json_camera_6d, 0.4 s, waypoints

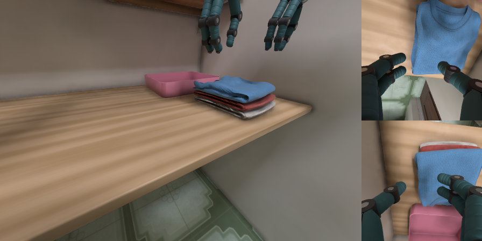R 275 -216 348, -4 85 53, -78 30 -55, 48, tips 0 -33 146, 12 32 147, -12 32 146. L 101 -188 297, 15 80 58, 73 -49 48, 49, tips 0 34 146, 12 -32 147, -12 -32 147. Base. Head 2 28. Camera 950, 0 -88 -47
{"right": {"position": [0.275, -0.216, 0.348], "rotation": [0.626, 0.434, -0.648, -0.779, 0.301, -0.550], "gripper": 0.048, "thumb": [0.000, -0.033, 0.146], "index": [0.012, 0.032, 0.147], "middle": [-0.012, 0.032, 0.146]}, "left": {"position": [0.101, -0.188, 0.297], "rotation": [-0.671, -0.352, 0.653, 0.727, -0.487, 0.484], "gripper": 0.049, "thumb": [0.000, 0.034, 0.146], "index": [0.012, -0.032, 0.147], "middle": [-0.012, -0.032, 0.147]}, "base": [0.000, 0.000, 0.000], "head": [0.034, 0.489]}

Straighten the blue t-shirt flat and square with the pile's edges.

{"right": {"position": [0.274, -0.193, 0.352], "rotation": [0.622, 0.424, -0.658, -0.779, 0.254, -0.573], "gripper": 0.052, "thumb": [0.000, -0.035, 0.146], "index": [0.012, 0.034, 0.147], "middle": [-0.012, 0.034, 0.146]}, "left": {"position": [0.116, -0.172, 0.304], "rotation": [-0.704, -0.336, 0.626, 0.689, -0.539, 0.485], "gripper": 0.053, "thumb": [0.000, 0.036, 0.145], "index": [0.012, -0.034, 0.146], "middle": [-0.012, -0.035, 0.146]}, "base": [0.000, 0.000, 0.000], "head": [0.033, 0.489]}
